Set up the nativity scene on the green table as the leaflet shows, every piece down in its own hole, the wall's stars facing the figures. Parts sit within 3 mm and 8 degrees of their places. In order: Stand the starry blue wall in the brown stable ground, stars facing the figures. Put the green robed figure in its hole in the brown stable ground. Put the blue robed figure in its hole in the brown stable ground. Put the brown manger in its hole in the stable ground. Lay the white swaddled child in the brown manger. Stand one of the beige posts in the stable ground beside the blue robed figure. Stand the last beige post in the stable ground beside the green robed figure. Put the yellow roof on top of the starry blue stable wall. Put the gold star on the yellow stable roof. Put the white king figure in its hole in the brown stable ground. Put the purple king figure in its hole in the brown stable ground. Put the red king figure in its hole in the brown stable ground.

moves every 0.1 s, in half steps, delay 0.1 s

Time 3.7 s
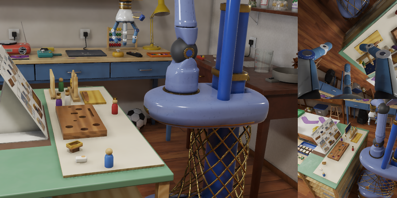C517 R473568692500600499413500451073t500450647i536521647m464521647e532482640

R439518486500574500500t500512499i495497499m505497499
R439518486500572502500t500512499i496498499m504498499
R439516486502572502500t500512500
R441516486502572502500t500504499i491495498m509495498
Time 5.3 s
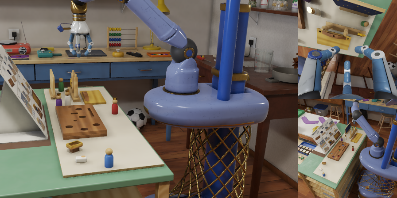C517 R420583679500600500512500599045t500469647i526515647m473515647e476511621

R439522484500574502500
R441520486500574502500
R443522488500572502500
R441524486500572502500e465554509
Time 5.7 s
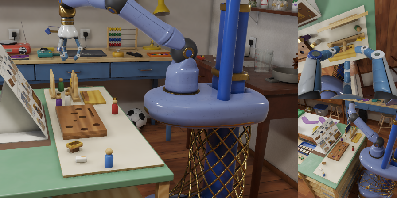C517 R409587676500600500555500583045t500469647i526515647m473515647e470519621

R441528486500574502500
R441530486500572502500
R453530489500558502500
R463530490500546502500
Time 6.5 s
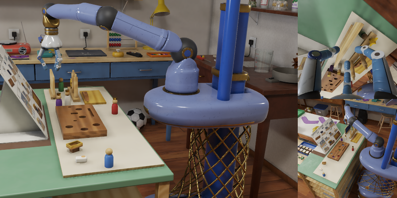C517 R393598672501600500595499530045t500469647i526515647m473515647e460536627

hold
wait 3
R500498502
hold
hold
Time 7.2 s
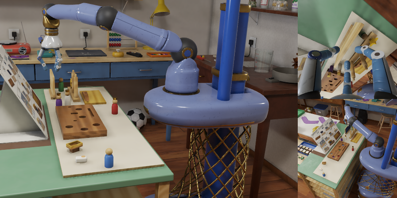C517 R393598672501600500595500530045t500469647i526515647m473515647e460536627

hold
R500508498
R498520496
R498534496502500502500
R498540496
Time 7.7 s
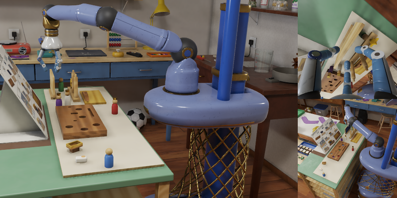C517 R393600672501600500595499530045t500469647i526515647m473515647e460536626

R500538498
R500528500
R500516502
hold
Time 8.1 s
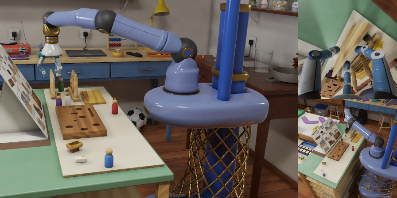C517 R393608672500600501595500530045t500469647i526515647m473515647e459539624

hold
hold
Rt500505500i495497500m505497500
hold
Rt500506500i495497500m505497500
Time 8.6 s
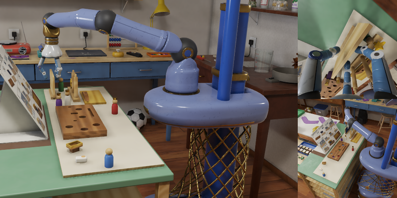C517 R393608672500600501595500530040t500472647i524514647m475514647e459539624

Rt500505500i495497500m505497500
Rt500505500i495497500m505497500
Rt500505500i495497500m505497500
Rt500505500i495497500m505497500
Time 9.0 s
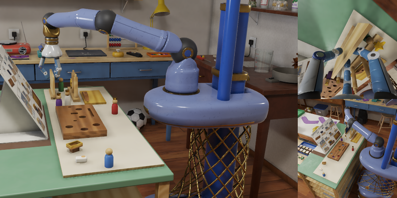C517 R393608672500600501595500530027t500478647i518510647m481510647e459539624

Rt500505500i495497500m505497500
Rt500505500i495497500m505497500
Rt500505500i495497500m505497500
Ri495497500m505497500
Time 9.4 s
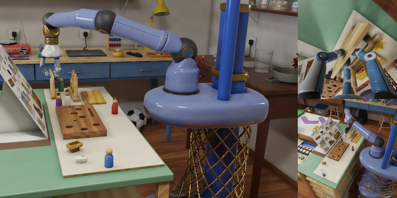C517 R393608672500600501595500530015t500484647i513507647m487507647e459539624

Rt500500499i499499499m506497499
Rm506496499
Ri501500499m506496499
R500500500t500505498i495497498m505496497
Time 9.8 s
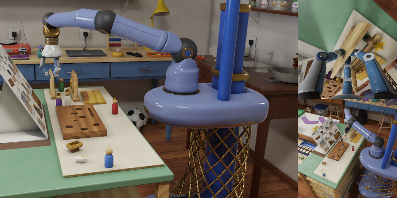C517 R393608672500600501595500530010t500483647i511507647m492506648e459539624

Rt500513494i485491491m514491490
Rt500521490i477486484m521486482
Rt500522487i477486481m522485480
Ri478486482m522485481
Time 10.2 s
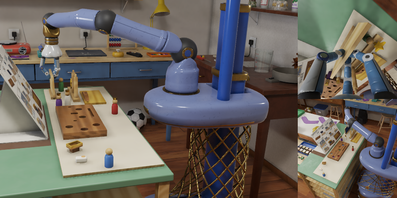C517 R393608672500600501595500530003t500485646i507505645m496505645e459539624

Rt500521488
hold
R500492500i478486483
R502480500e500498500
R502464500e502492502
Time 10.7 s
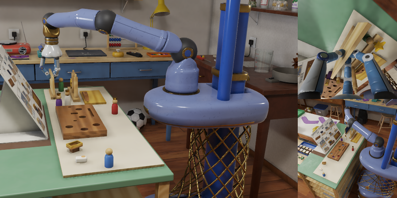C517 R393608672500600501595500530003t500486646i506505645m496505645e459539624

R502452498500498500500e503484506
R505446494500492500500e508476503
R510456485500482500500e511476491
R517464474500470498500e515470475
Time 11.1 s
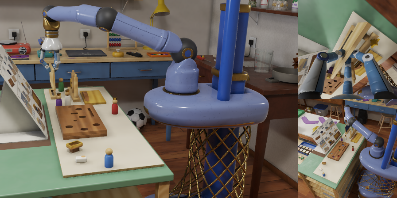C517 R393599671499600501595500532003t500486646i506505645m496505645e461536624

R526470462500456498500e520466462
R533470453500444498500
R540474446500434498500
R544478442500430498500
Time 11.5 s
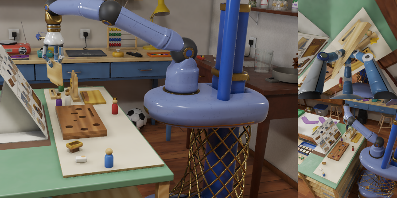C517 R398592664500600501581500559003t500486646i506505645m496505645e465529617

R545484436498426498500
R545490434498424498500e547458452
R545492436500424498500
R544494438500424498500
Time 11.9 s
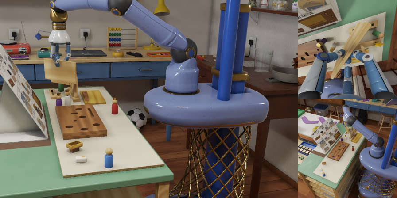C517 R407589651500600500541500591003t500486646i506505645m496505645e475518606

R543494436500424496500
R543494436500424496500
R545494436500424498500
R547494436498424498500e556462485
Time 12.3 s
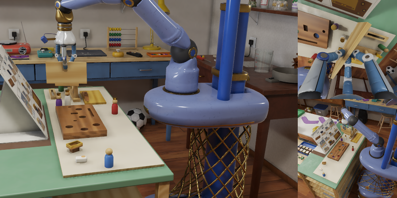C517 R416588638501600501487499599003t500486646i506505645m496505645e486510600

R547494436498424498500e555466489
R545496436498424496500
R545498436498426498500
R544498438498426498500
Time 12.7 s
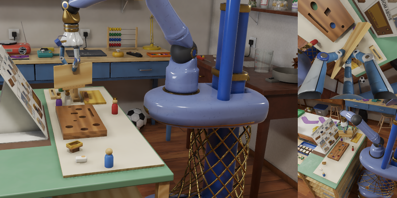C517 R426587624501600501437500577003t500486646i506505645m496505645e498502598

R547500436498424498500
R546504438498424498500
R546506440498426498500e539480510
R542510442498430498500
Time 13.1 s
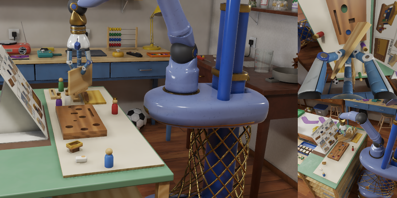C517 R435588611501600500406501533003t500486646i506505645m496505645e509495600

R538514445498436498500
R531520455500446498500
R528524465500456498500
R518528476498470498500
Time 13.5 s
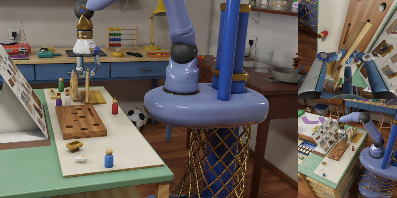C517 R443591600502600501401502487003t500486646i506505645m496505645e515492602

R512534485498480498500
R507538493500490500500
R502536498500496500500t500515491
R500498500500500500500t500496503i502503503m499502502
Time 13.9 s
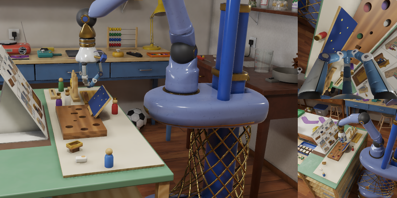C517 R446599596503600501405503470000t500491644i506501644m496501645e513494600

Rt500499503i499502503m501501502
Ri498501502
Rt500504500i496499500
Rt500505500
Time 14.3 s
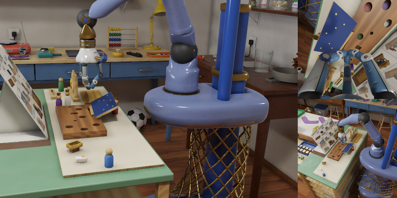C517 R446598597503600501405503470001t500489647i507503647m494503647e514493600

Rt500506500
Rt500506497i491496495m509495495
Rt500514492i480489487m519489487
Rt500521486i472484478m527484478
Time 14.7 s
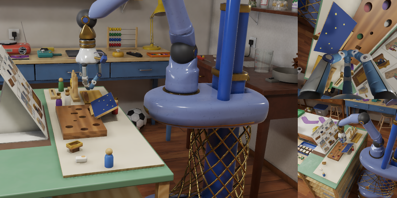C517 R446598597503600501405503470000t500493647i506504647m494504648e514493600

Rt500521486i471484477m528484476
Rt500521486i472484477
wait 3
B499502500
B495505500
B490510500
B485515500
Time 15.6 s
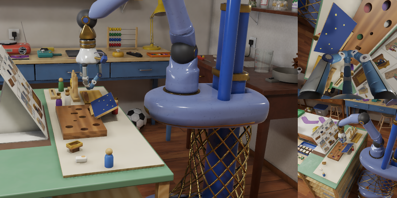C517 R447598596503600501405503470000t500494646i505503647m495503647e515493600

B482520500
B478525500
B474528500
B471531500
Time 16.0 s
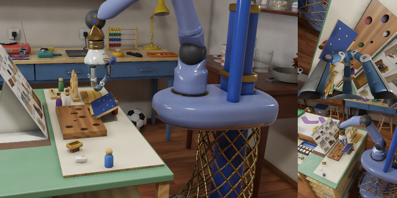C517 R456598591503600501405503470000t500494646i505503647m495503647e524493594

B470533500
B469534500
B468535500
B468535500
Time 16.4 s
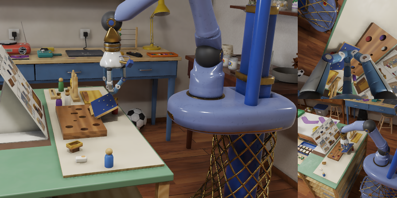C517 R472598581503600501405503470000t500494646i505503647m495503647e540493585

B469534500
B471532500
B473529500
B477525500
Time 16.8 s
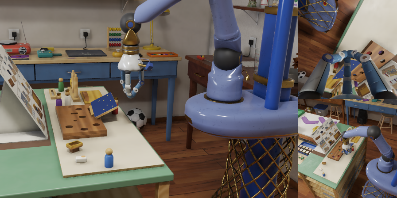C517 R489598572503600501405503470000t500494646i505503647m495503647e556493576

B480522500
B484518500
B488513500
B493507500
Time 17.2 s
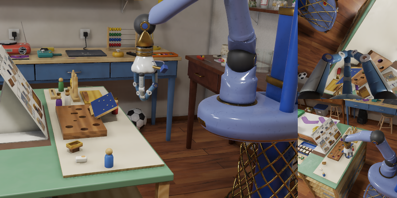C517 R500598566503600501405503470000t500494646i505503647m495503647e567493570

hold
hold
hold
hold
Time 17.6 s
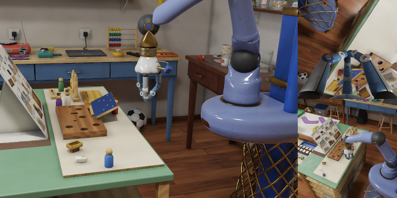C517 R502598565503600501405503470000t500494646i505503647m495503647e570493568

R493502513499500508500m527484477
R483506528496500516500t500513491i480489484m520488484
R469510553493502529500t500496498i499500495m501500495
R455516572490504543500t500485500i516510499m484510499
